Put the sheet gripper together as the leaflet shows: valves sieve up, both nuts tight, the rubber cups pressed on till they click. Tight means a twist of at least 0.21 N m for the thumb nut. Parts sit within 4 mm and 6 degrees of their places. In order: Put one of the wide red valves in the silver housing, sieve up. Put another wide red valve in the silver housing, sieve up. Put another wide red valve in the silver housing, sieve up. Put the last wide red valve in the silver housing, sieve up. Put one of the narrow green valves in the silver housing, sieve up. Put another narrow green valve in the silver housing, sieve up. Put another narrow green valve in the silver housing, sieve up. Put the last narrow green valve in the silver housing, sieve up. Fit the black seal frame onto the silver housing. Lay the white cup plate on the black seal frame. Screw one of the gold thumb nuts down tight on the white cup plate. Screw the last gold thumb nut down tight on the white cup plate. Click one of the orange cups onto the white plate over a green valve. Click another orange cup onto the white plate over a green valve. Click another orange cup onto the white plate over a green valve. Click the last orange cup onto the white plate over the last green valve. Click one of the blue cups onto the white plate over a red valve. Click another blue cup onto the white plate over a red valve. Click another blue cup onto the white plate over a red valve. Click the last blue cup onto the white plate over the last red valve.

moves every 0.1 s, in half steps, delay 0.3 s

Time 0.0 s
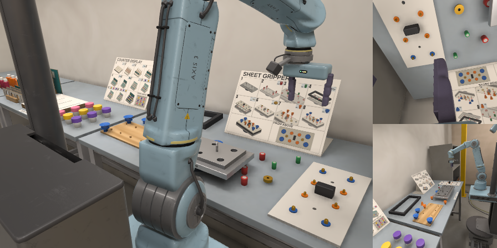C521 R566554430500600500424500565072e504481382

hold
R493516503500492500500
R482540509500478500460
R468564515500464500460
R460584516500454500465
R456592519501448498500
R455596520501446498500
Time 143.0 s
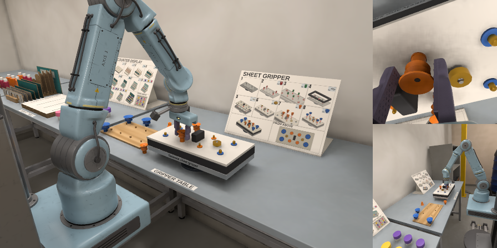C521 R486601487495600505429493571042e451487448

R430436528487436501500
R412456534487430501500
R407476538486426500500
R410494536486424500500
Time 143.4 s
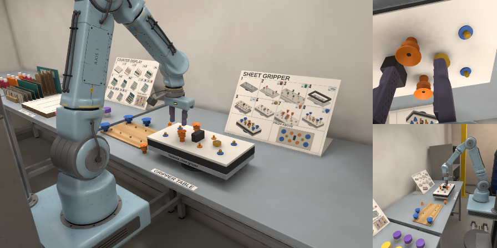C521 R481586489493600500417494556042e444483441

R420516533485422497500
R430540528486424495500
R443568524491440496500e487520561
R455590520493456496500
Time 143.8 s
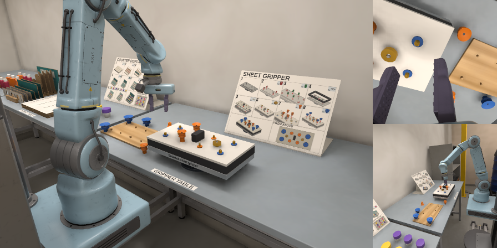C521 R462580497497599487400498504042e438482442

R469602513495466497500
R483602508497472498500
R492590504498478496500
R496568502499484497500
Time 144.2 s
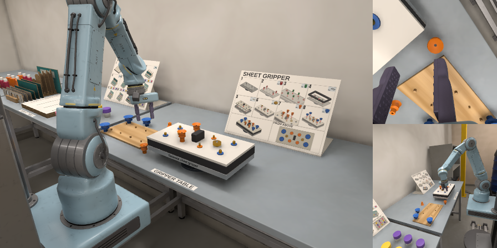C521 R450594502508598480409499459042e436487455

R500536500
hold
hold
hold
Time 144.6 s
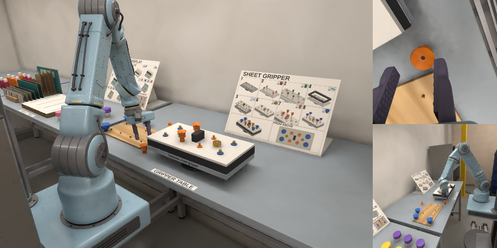C521 R447613503514597479418500443042e437495470

R498520503
R497542505
R501550503
R506544494500500500496
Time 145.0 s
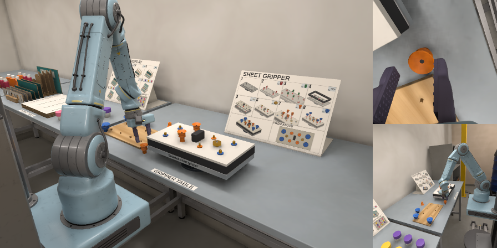C521 R447614503514597480418500443042e437495471

R508526496
R506508502500500500481
R505500503
R505500503
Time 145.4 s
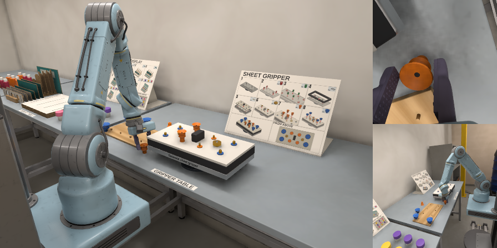C521 R447624503514597480418500443041e437501478

R505500503
R505500503
hold
R500500500500500500494
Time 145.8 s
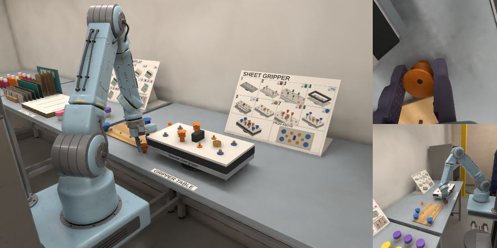C521 R449625504514597479418500443029e438502479

hold
hold
hold
hold
hold
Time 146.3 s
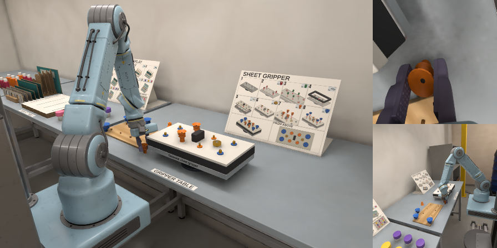C521 R449625504514597480418500443025e438502479

hold
hold
R497472505
R494442508
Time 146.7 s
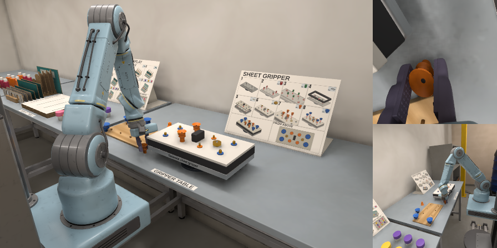C521 R449625504514597480418500443024e438502479

R499414502
R511402495
R528400483
R546410468
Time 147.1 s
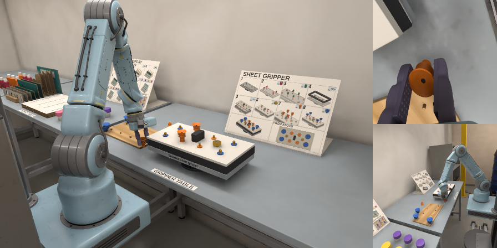C521 R448616505514597480418500443024e438498475

R565426457
R576442448
R585460442
R589472440
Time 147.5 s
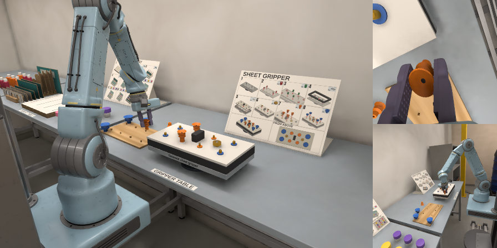C521 R456596500514597480418500443024e438488457

R594480440
R591486441
R592492439499498497500
R593500437
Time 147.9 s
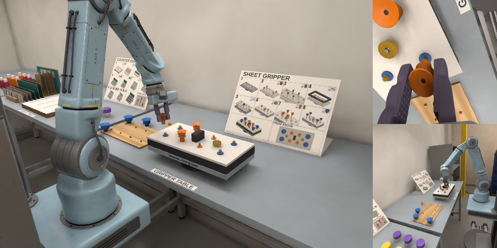C521 R474587487513597480418499443024e441483444

R588518441
R579538447
R552550465
R524552482
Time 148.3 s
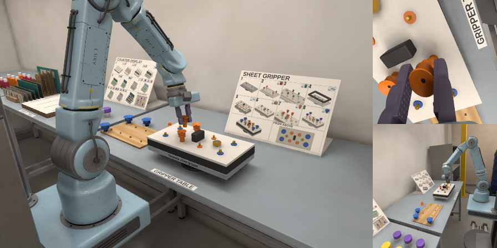C521 R494586474514597480418500442024e445483439

R505534496
R502512501
hold
hold
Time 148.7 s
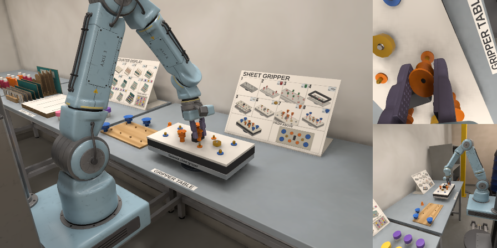C521 R504597467514597480418500442024e454486443

hold
R502500501496500507500
R503500502491500513500
R503502502493502510500
R500504500
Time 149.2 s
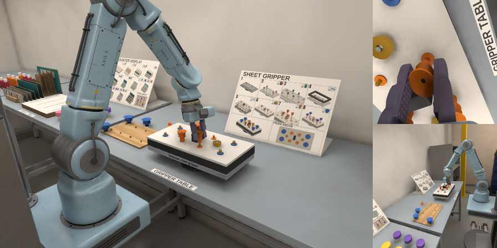C521 R504597467514597479418499442024e454486444

R500506500500500500500
R500508500
R499506497
R498504496
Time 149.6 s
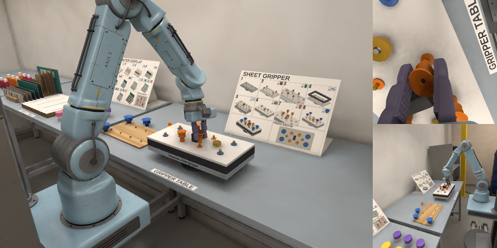C521 R504598468508597476418493443024e457488446

R500506500
R500508500
R500510500
R500510500
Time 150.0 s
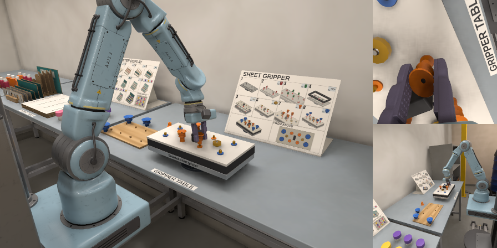C521 R504599467509597476418493443024e458488446

hold
R502504501500500500490
R503504502500500500490
R503502502500500500490
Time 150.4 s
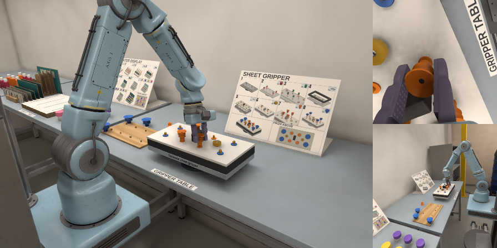C521 R504600467508597475418492443028e458488446

R503502502501500498490
hold
hold
hold
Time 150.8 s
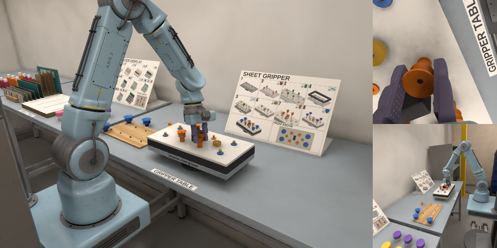C521 R503600467507597475418492443030e458489447

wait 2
R502508501
R500514500
R500518500
R500520500
R502522501
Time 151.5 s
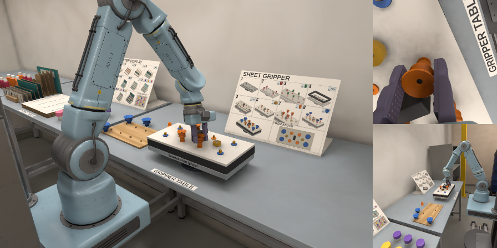C521 R503600467508597475418492443031e458489447

R502520501
R502508501
R502496501
R502494501
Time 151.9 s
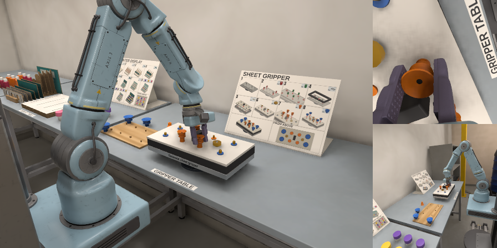C521 R503601467510597477418495443032e458488447

hold
hold
R502496501498500503511
R502498501
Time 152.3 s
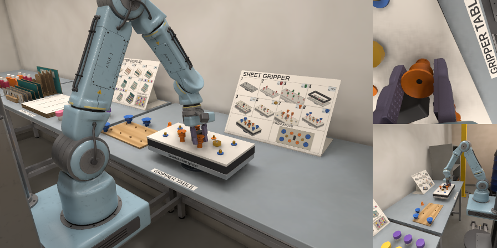C521 R503601467509597476418494443032e458489447

R498498499
R497494498
R495472497500498500500
R494450506498496496500
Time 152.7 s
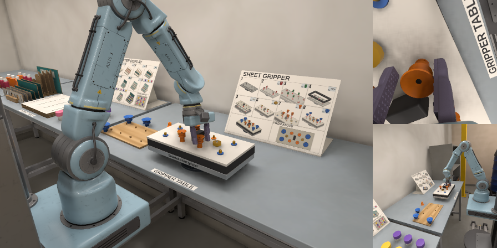C521 R503601467508597475418493443043e458488447

R484448538491484489500
R472464573485474483500
R464484596485474483500
R462498600488478485500
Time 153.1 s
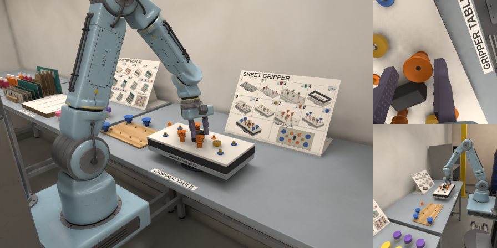C521 R502593467511596474420494441043e454486443

R462508600489482488500
R459512600491484489500e479530573
R458514602489482488500
R460514601488480485500
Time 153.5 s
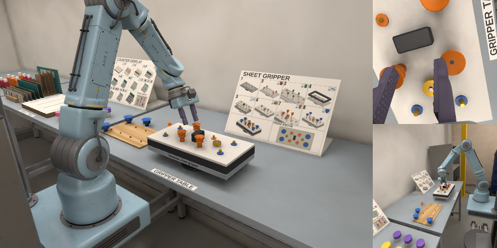C521 R494590488528591468431496428043e449488452

R462514600491478484500
R462514600492478483500
R460514601492478483500
R462514602495480482500
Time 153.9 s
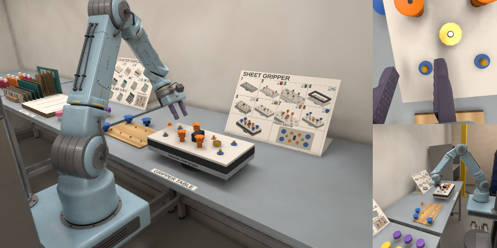C521 R486593510541584466442496419043e444495468

R462514600495480482500
R462518600495478482500
R462530600493478481500
R466540593495478479500
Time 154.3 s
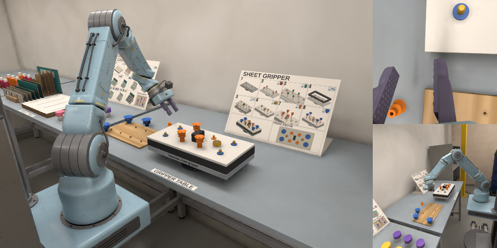C521 R478596533557576470455499411043e437505483

R471560582495476479500
R477574566495478482500
R486574542497484486500
R495562518500488490500
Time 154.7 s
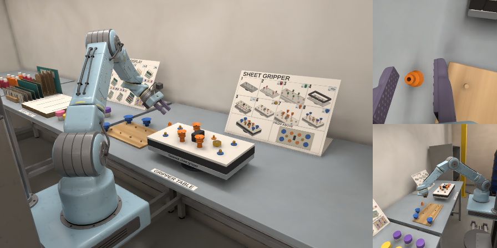C521 R471602551570567476468499405043e428520497

R501536506
hold
R501500498
hold
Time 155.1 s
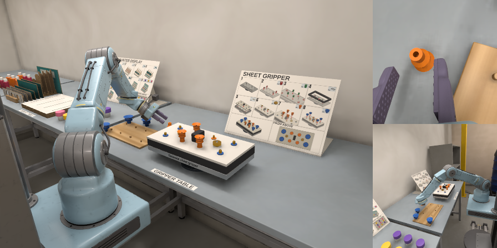C521 R467618561580558484481500402043e421535507

R503502499
R510516500499500494500
R518528498498500489500
R525530495
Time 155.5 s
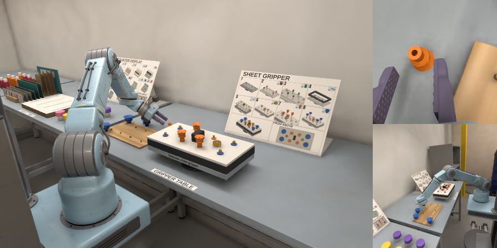C521 R467618561580558484481500402043e421536507

R529522496499500497489
R522512503
R508506513500500500472
R501500513
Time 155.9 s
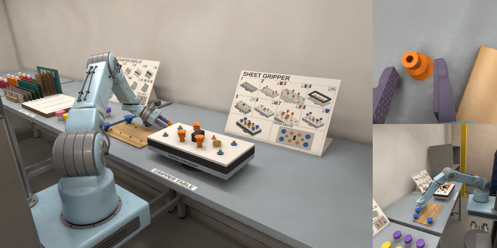C521 R472623561583554484481500402043e421540509

R502498508
R501500506
R501500506
hold
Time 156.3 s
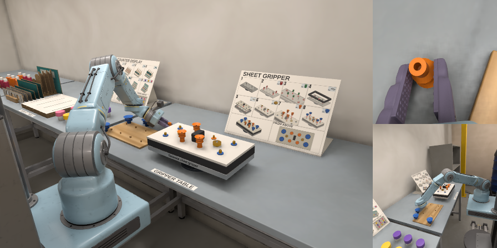C521 R474624562583554484481500402025e423543510

hold
hold
R500480500502500504500
R502462497504502512490
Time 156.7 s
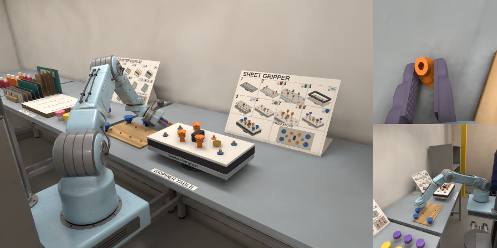C521 R474624564583554484481500402018e423544510

R513468492510512536500
R528486487517520560500
R548494479522522568500
R562494472523522566500
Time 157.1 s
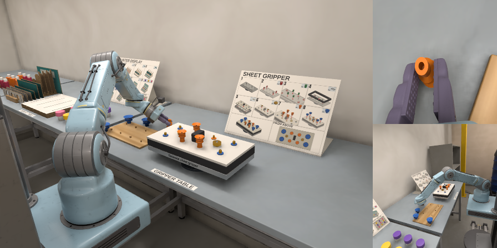C521 R474619563578560484479501402017e424539509

R573496470522520563500
R585498468523518559500
R586502466526518558500e633492433
R583504470532520560500e623502429
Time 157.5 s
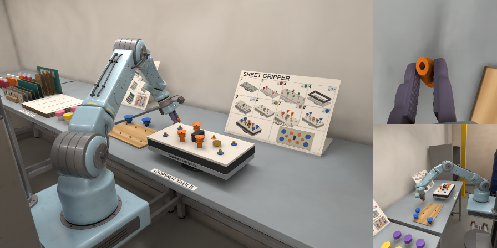C521 R485618558539591486463502407016e449528500

R572508476536522561500e621516425
R558510482537522559500e623534422
R546516485536522558500
R533522491536520554500
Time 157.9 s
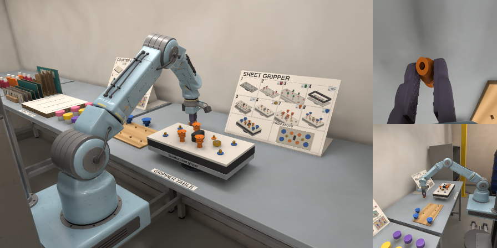C521 R502619551496600504450502414016e477525485

R521526497530516542500
R510526500518510524500
R500520500
R497510501503500502504
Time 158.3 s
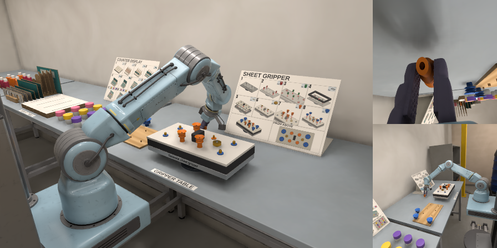C521 R510622549464589529438501422016e501535469

hold
hold
hold
hold
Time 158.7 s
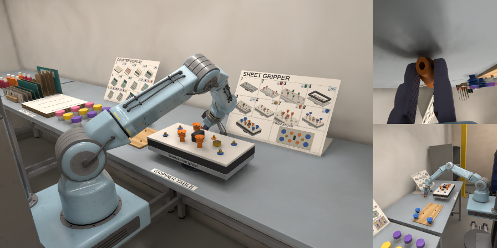C521 R511626549456581538435500424016e507541465

hold
R498500496500500500527
R496500492
R491500489
R489500488497500498500
R488500492487500487500
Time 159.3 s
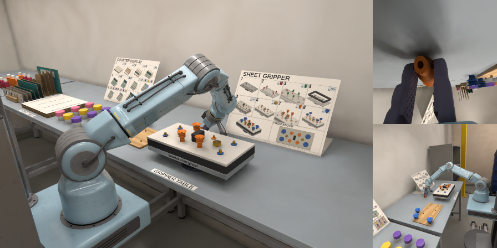C521 R511626548456581538435500424024e507541464

R493500500476500474500
R494498506465500459500
R495496504457500449500
R494492506453500444500
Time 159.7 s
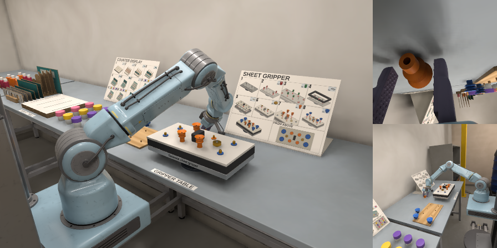C521 R509626546462586533435500424044e505537465

R497494505453500444500
R497494505452500443500
R496494502450500442500
R498494503452498443500
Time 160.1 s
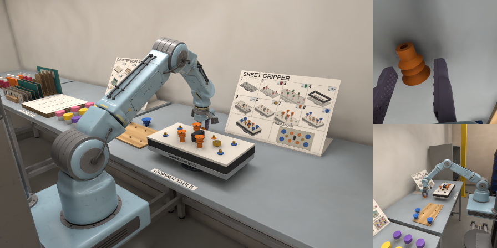C521 R508625547496600503434499425044e484528482

R498494503452498443500
R495494504451500440500
R493494507453500444500
R493496507461500454500
